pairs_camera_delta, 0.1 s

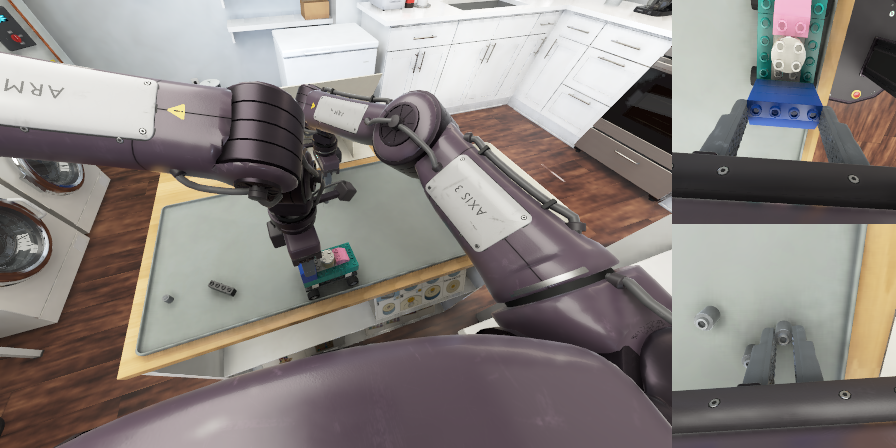R -30 -138 731, 0 58 81, -34 -76 55, 14. L -62 61 444, 1 58 81, 34 76 -55, 62. Base. Head -12 54. Camera 540, 0 -59 -81

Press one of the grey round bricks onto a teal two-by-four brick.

R: position x=+0 y=+0 z=+1 grip=-14 | L: position x=-2 y=+6 z=+7 rotation rx=-0.1 ry=-0.1 rz=+0.1 grip=+16
